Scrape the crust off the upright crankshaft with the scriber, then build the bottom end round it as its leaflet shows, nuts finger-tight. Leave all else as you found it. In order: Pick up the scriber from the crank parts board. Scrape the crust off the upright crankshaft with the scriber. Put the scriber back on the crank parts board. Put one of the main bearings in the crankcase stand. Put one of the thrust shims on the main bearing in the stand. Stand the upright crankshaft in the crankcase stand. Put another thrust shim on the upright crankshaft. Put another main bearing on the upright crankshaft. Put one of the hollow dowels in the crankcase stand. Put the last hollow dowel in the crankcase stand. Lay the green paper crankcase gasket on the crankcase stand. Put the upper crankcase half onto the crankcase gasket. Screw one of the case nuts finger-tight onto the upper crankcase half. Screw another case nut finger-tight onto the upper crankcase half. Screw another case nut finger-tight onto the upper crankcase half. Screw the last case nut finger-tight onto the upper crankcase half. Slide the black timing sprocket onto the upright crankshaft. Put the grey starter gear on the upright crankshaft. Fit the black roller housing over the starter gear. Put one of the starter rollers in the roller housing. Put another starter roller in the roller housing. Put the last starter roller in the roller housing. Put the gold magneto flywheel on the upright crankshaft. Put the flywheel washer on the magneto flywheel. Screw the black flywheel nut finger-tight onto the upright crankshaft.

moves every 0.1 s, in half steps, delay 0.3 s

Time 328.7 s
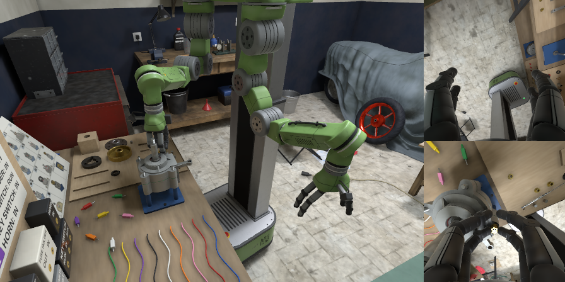C531 R452618435500600500504500600003t519491645i518510645m482512646r482487647e474566508 L585642384500600500400500497126t518574647i518426647m482426647r482574647e550600450

hold
hold
hold
hold
hold
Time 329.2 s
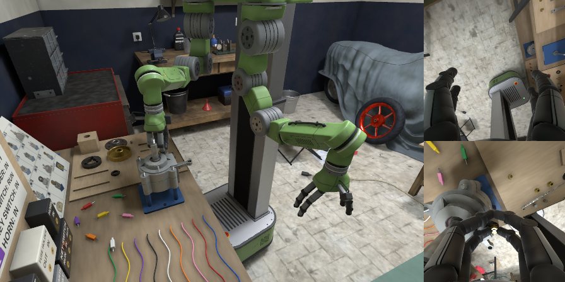C531 R452619435500600500504500600000t519494644i518505643m482511646r482488646e474566508 L585642384500600500400500497126t518574647i518426647m482426647r482574647e550600450

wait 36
R502498502500502500500
R501498504500506500500
R501498508498528500500
R502498513498568500500
R505498517500596500500t500511495m500477489r500525488
R509504518502608500500t500509496i500489494m500481491r500518491
R511506516502610500500i500487493m500480490r500519490
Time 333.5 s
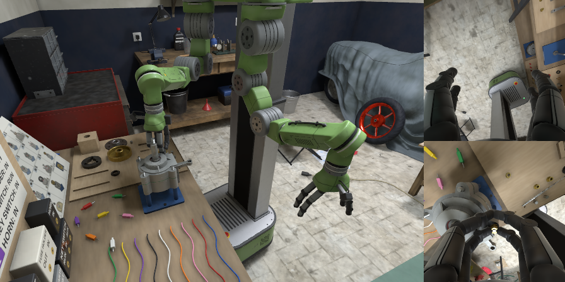C531 R452618435500600500519500598000t519495644i518503643m482510645r482490646e474566509 L585642384500600500400500497126t518574647i518426647m482426647r482574647e550600450

R514506515502608498500i500488494m500481491r500518491
R516506511502608498500t499509496i500488495m500482492
R517506509502608498500t499508496i500489495m500483492r500517492
R517506505502608500500i500489495m500484492r500516492
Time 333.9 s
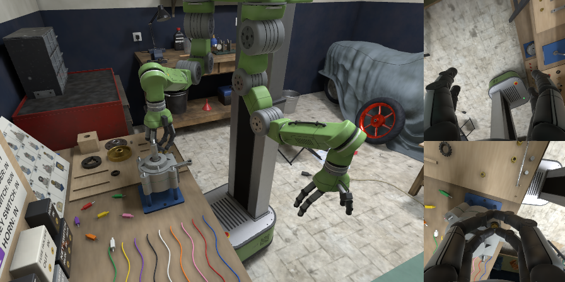C531 R454618438500600499581501558000t519494644i518504643m482509645r482492645e475571511 L585642384500600500400500497126t518574647i518426647m482426647r482574647e550600450

R518506501502608500500t500507497i500490496m500485493r500515493
R518506499502610498500i500491496m500486494r500514494e505514495
R517506495500610498500t500506497i500492496e503504492
R514506492502608498500t500506497i500493496m500487494r500513494e503500492
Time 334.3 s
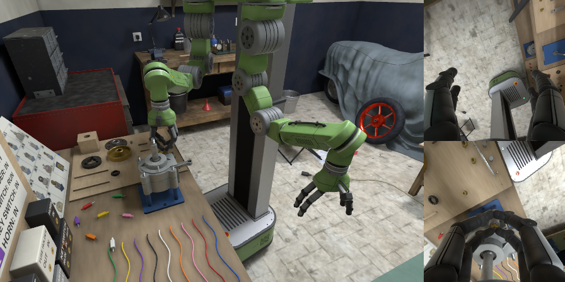C531 R457618439500600499599500485000t518494644i518505643m482509645r482492645e476576511 L585642384500600500400500497126t518574647i518426647m482426647r482574647e550600450

R512506490502608498500t500505498i500494497m500488495r500512495e502504488
R508506489502608498500m500489495r500511495e501504484 Le500494500
R506506487500608498500e498502487
R504506491500586498500t500504498i500494498e499500492
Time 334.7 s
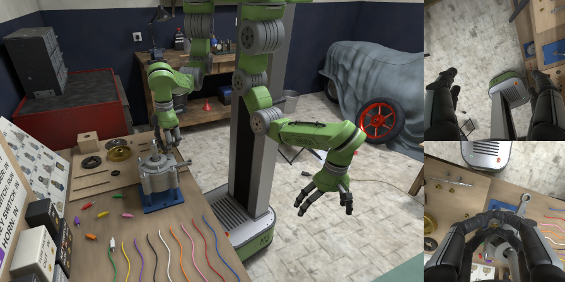C531 R460618437500600499559500419000t518493645i518505644m482509645r482492645e477577510 L585642384500600500400500497126t518574647i518426647m482426647r482574647e550600450

R501506496500544498500i500495498m500490496r500511496
R502506502r500510496
hold
Rm500490496
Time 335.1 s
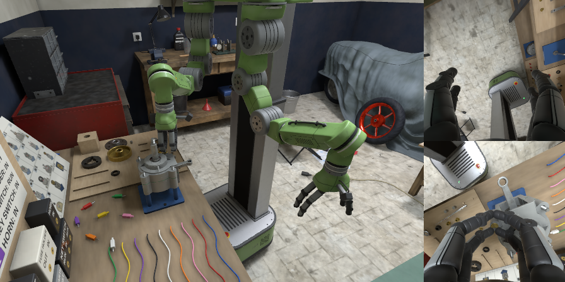C531 R461618434500600500497500400000t518493645i518505644m482508645r482491645e477577507 L585642384500600500400500497126t518574647i518426647m482426647r482574647e550599450

Rt500503498i500497498m500492496r500508496
Rt500498500i500502500m500498499r500502499
Rt500493502i500508503m500505501r500495501
Rt500491502i500510503m500507502r500492502
Rm500509502r500491502
R500504502500500500500t500497500m500507501r500493501
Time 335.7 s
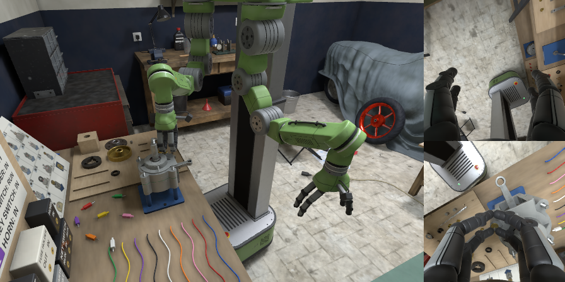C531 R461618434500600500495500400000t518492645i518507644m482509645r482491645e477577507 L585642384500600500400500497126t518574647i518426647m482426647r482574647e550599450

R500500502r500498500
Rm500501500
R501502508500476500500m500499500r500501500
R499502514500434500500
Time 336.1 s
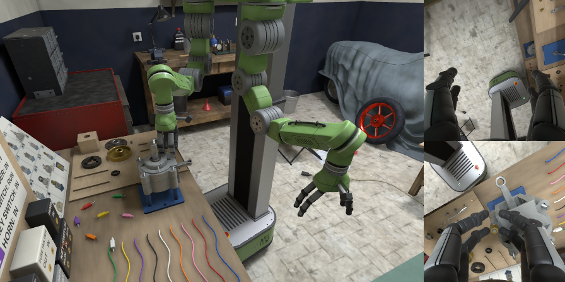C531 R461618434500600500495500400016t518484646i518516647m482517646r482483647e477578507 L585642384500600500400500497126t518574647i518426647m482426647r482574647e550599450

R497500518500404500500r500501500
R493498517500392500500
R493498517500390500500
R489498514500392500500
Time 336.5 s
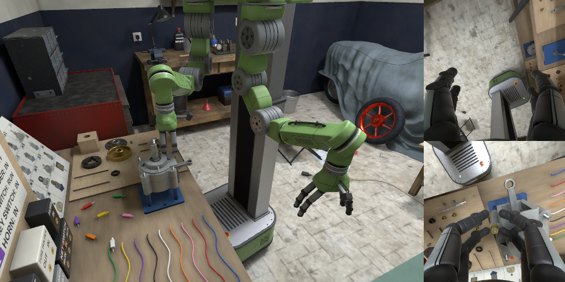C531 R461619436500600499525499403016t518484646i518516647m482516646r482483647e477577508 L585642384500600500400500497126t518574647i518426647m482426647r482574647e550599450

R488498512500392500500
R486498508500392500500e497472506 Le500502500
R485500505500390500500e495470503 Le500504500
R483500503500390500500e494486499
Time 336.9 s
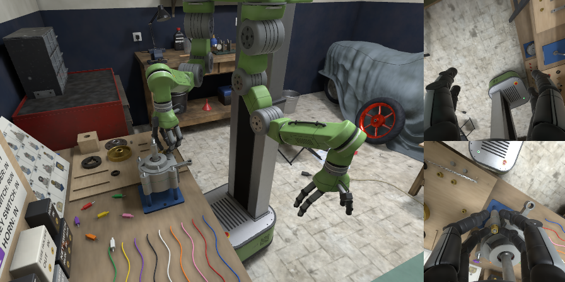C531 R459618438500600499586499449016t518484646i518516647m482516646r482484647e477574511 L585642384500600500400500497126t518574647i518426647m482426647r482574647e550599450

R484500501500392502500
R484498497500392502500
R487498494498392500500e494490489
R490498490498392500500e494492487
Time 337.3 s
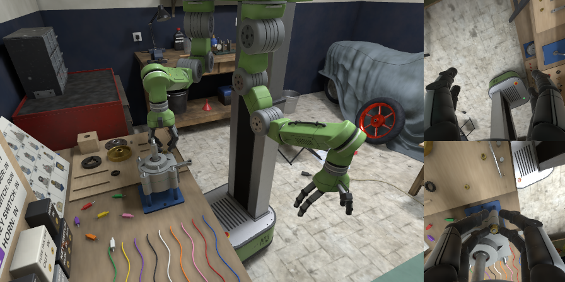C531 R456619439501600500597499525016t518484646i518516647m482516646r482484647e476569512 L585642384500600500400500497126t518574647i518426647m482426647r482574647e550599450

R490498488500390500500e495496485
R496498487500390500500
R500502490500414500500
R503502494500456500500
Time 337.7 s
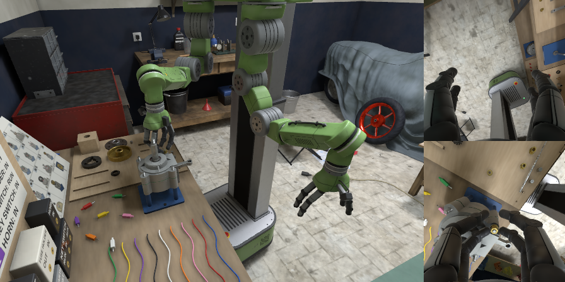C531 R452618437500600500551500586016t518484646i518516647m482516646r482484646e475567510 L585642384500600500400500497126t518574647i518426647m482426647r482574647e550600450

hold
hold
hold
Rt500504500i500495500m500496500r500505500
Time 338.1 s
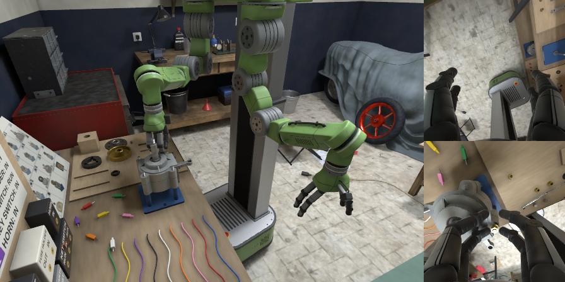C531 R452618434501600500504500600016t518484646i518516647m482516646r482484646e474565508 L585642384500600500400500497126t518574647i518426647m482426647r482574647e550600450

Rr500505500
Rt500504500i500495500m500496500r500505500
Rt499500500i500499499m500499500r500501499
Rt500505498i500491496m500491497r500509496
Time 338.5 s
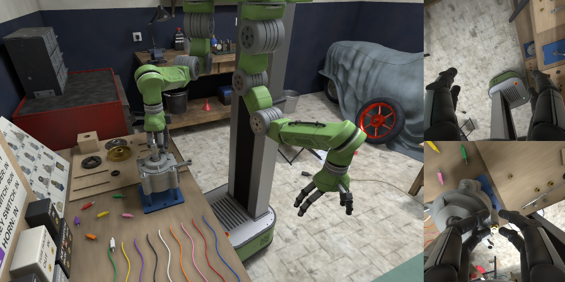C531 R452618435500600500504500600012t518486646i518514647m482514646r482486647e474565508 L585642384500600500400500497126t518574647i518426647m482426647r482574647e550600450

Rt500512495i500482492m500482492r500519492
Rt500518491i500475487m500473486r500527486
Rm500474486
Rt500512494i500483491m500476488r500525487
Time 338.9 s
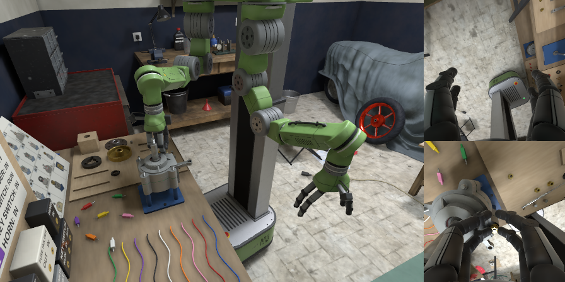C531 R452619435500600501504499600000t518491645i518507644m482512646r482488646e474565508 L585642384500600500400500497126t518574647i518426647m482426647r482574647e550600450

Rt500511495i500485492m500478489r500523488
Rt500510495i500486492m500479489r500522489
Rt500508496i500489494m500482491r500518491
R501504504500502500500i500489495m500484493
R501504506500504500500t500508496i500490495m500485493r500516493
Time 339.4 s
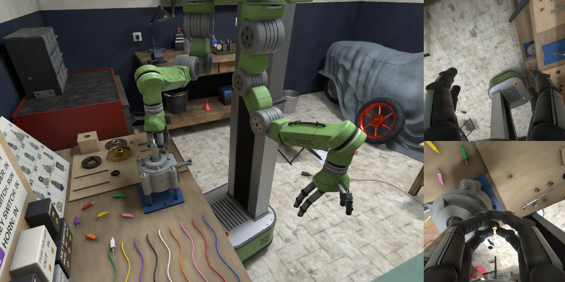C531 R452618434500600500505500600000t518493644i518502643m482509645r482492645e474565508 L585642384500600500400500497126t518574647i518426647m482426647r482574647e550600450

R501504508500528500500r500515493
R503504515500568500500m500486493
R505504519500596502500t501508496i500490495
R509504520502608500500r500514493
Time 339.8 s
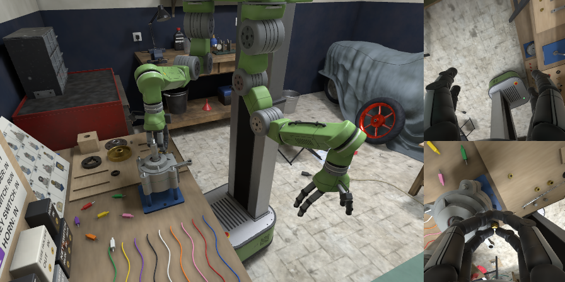C531 R452618435501600500508500600000t518492645i518503644m482509645r482492645e474565508 L585642384500600500400500497126t518574647i518426647m482426647r482574647e550600450

R511504516502610500500t500507496i500491495
R514504515502610500500m500487494
R516504513502608500500
R517504509502610498500t500509496i500489494m500485492r500516492
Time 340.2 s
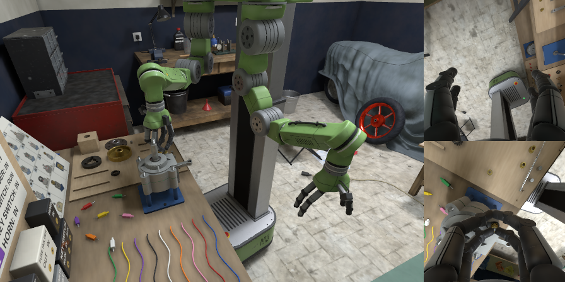C531 R453618437500600499568500573000t519492645i518503644m482509645r482492645e475570510 L585642384500600500400500497126t518574647i518426647m482426647r482574647e550600450

R517506505500610498500t500510496i500488494m500483492r500518492
R518506503500608500500t500510495i500487493m500483491r500518491
R518504499502608498500
R517504495502610498500t500509495i500488494m500484492r500517491e504508489
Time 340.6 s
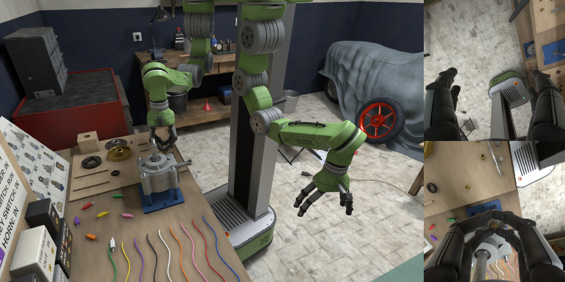C531 R456618439500600499600500504000t518492645i518503643m482509645r482492645e476575511 L585642384500600500400500497126t518574647i518426647m482426647r482574647e550600450

R516504493502610498500t500509496i500489495r500516492e504500489
R512504490500608498500e502498490
R510504490500608498500e500500488
R506504487500608498500m500485493e500500488
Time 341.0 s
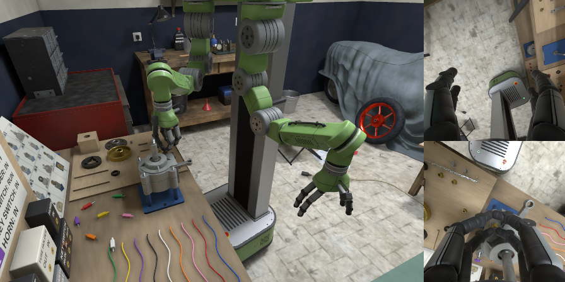C531 R459618438499600500574500432000t518492645i518503643m482509645r482492645e477578510 L585642384500600500400500497126t518574647i518426647m482426647r482574647e550600450

R504504491500586498500t500508496i500489495r500515493e500504488 Le500496502
R503504496500546500500i500490495m500486493r500515493e499506492
Rr500514493
Rt500507497m500487494
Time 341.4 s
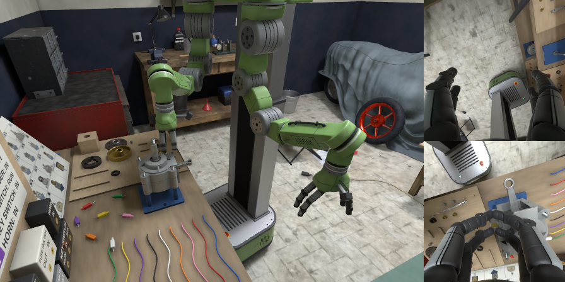C531 R461618435500600500507500400000t518492645i518503643m482509645r482492645e477578507 L585642384500600500400500497126t518574647i518426647m482426647r482574647e550600450

Ri500491496
Rt500506497i500493496m500489495r500512494
Rt500500499i500501500m500496498r500504498
Rt500494501i500509502m500504501r500495501
Rt500492502i500512503m500507502r500492502
Rm500508502r500491502
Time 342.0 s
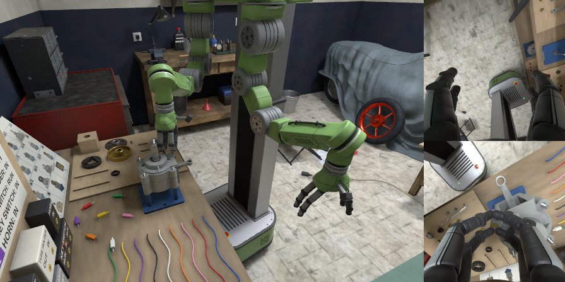C531 R461618434499600500495500400000t518492645i518504643m482509645r482492645e477578506 L585642384500600500400500497126t518574647i518426647m482426647r482574647e550599450

Rm500508502r500493502
R501500506500476498500m500504500r500497500
R499500514500434498500m500501500r500500499
R497502518500404500500m500499500r500501500
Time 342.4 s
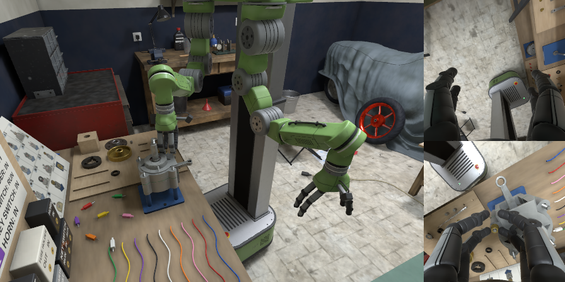C531 R461618434500600500495500400015t518484647i518515646m482515647r482484647e477578506 L585642384500600500400500497126t518574647i518426647m482426647r482574647e550599450

R493498517498394500500r500501500
R491498517500392500500
R489498514500390500500e499474514 Le500502498
R488500512500390500500e498472512 Le500504498
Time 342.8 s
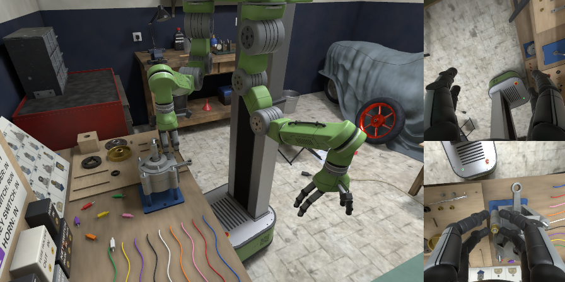C531 R461619436500600500543500410016t518484647i518516646m482517647r482483647e477577509 L585642384500600500400500497126t518574647i518426647m482426647r482574647e550599450

R486500510500390500500
R485500505500392500500
R483498503500392500500
R484498499500392500500e494490497
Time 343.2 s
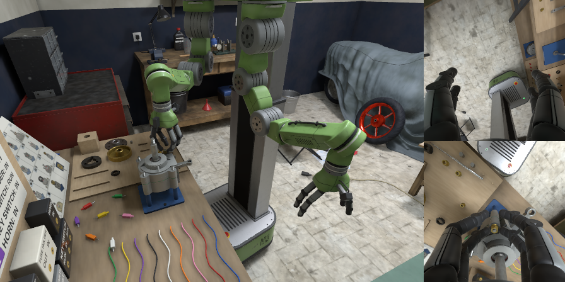C531 R458618439500600500594500467016t518484647i518516646m482516647r482484647e477572512 L585642384500600500400500497126t518574647i518426647m482426647r482574647e550599450

R484498497498392500500
R487498494498392500500
R490498490498390502500e494490489
R492498488500390502500e496492487
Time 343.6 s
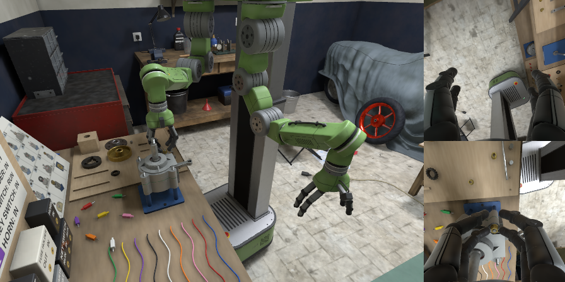C531 R455619439500600500590499543016t518484647i518516646m482516647r482484647e476569512 L585642384500600500400500497126t518574647i518426647m482426647r482574647e550600450

R496498487500390500500e495496485
R500502490500414500500
R501502496500456500500
hold
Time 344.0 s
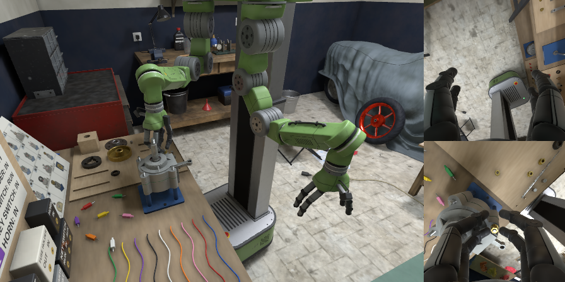C531 R452618436500600500533500594016t518484647i518516646m482516647r482485646e475567510 L585642384500600500400500497126t518574647i518426647m482426647r482574647e550600450

hold
hold
Rt500506500i500495500m500495500r500504500
hold
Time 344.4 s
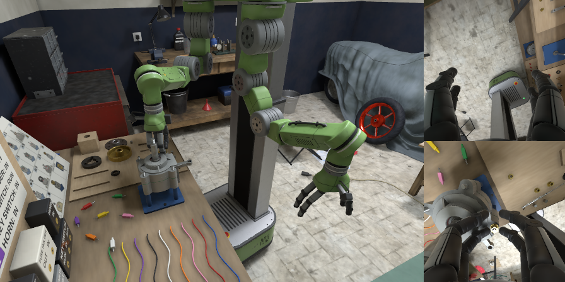C531 R452618435500600500504500600016t518484647i518516646m482516647r482484646e474566508 L585642384500600500400500497126t518574647i518426647m482426647r482574647e550600450

R500500502500502500500i500495500m500495500r500505500
R500498502500506500500t500505498i500493498m500493498r500507498
R501498506500530500500t500515493i500480490m500479490r500521490
R504496513500568502500t501519490i500474485m500472484r500527485
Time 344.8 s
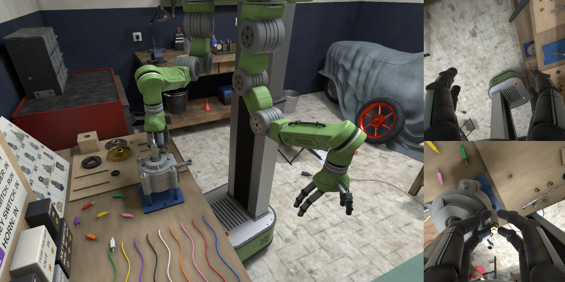C531 R452619435500600500504500600007t518489647i518512647m482513647r482487647e474566508 L585642384500600500400500497126t518574647i518426647m482426647r482574647e550600450

R507498518500596502500t500497502i500504502m500498500r500501501
R509502518500606500500t500496502r500499502
R511506516500608498500r500499502
R512506514502608500500
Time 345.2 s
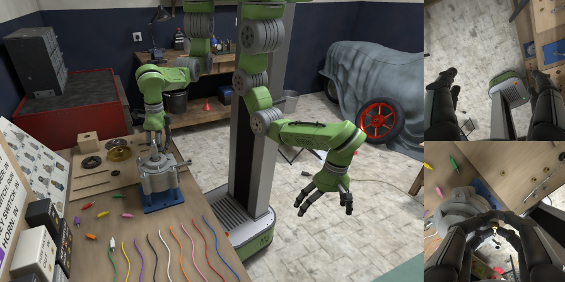C531 R452618436500600500536500593000t518495645i518505644m482508645r482492645e474567509 L585642384500600500400500497126t518574647i518426647m482426647r482574647e550600450

R514506511502608500500 Le500492502
R517508509502610498500m500501501r500499501
R517508505502610498500
R518508503502608498500
